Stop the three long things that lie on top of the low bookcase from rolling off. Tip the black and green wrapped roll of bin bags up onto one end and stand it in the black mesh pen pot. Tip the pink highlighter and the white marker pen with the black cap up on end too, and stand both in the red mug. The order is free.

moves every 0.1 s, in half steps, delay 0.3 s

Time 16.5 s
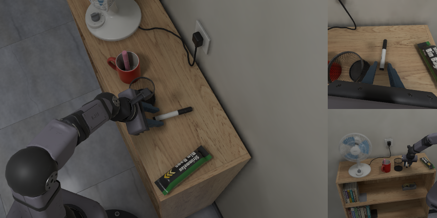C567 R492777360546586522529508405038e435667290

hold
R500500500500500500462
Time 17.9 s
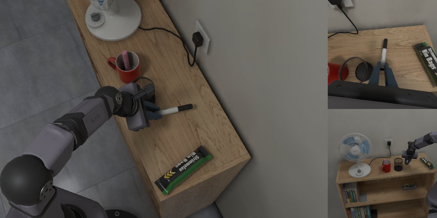C567 R491768360540589522523514404016e433666286

R496488503
hold
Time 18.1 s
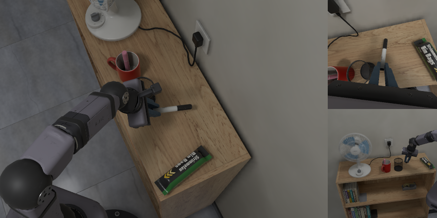C567 R490763361532592524515520403016e433665284

R500500500500500500500
hold
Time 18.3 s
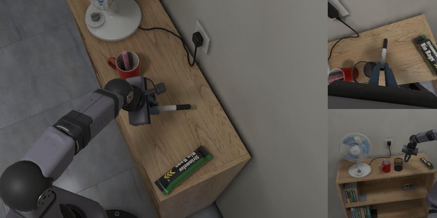C567 R489761361528593524510522403016e433665284

hold
R500492500504504506500
R498480504505510513500
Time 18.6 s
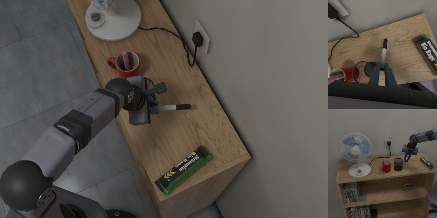C567 R489760361527593524510522403016e434665284

R494468508507516523500
R490460513510518529500
